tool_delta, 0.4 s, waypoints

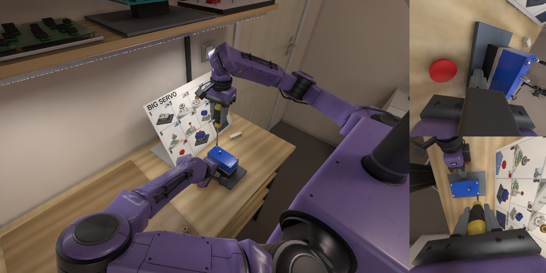R 53 418 552, 0 100 0, -81 0 59, 30. L 48 634 459, 42 77 47, 52 -64 57, 0. Base. Camera 1523, 0 68 73, 100 -1 0

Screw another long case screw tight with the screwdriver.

R500500508500500501491 L500498503501500500500 B500500500
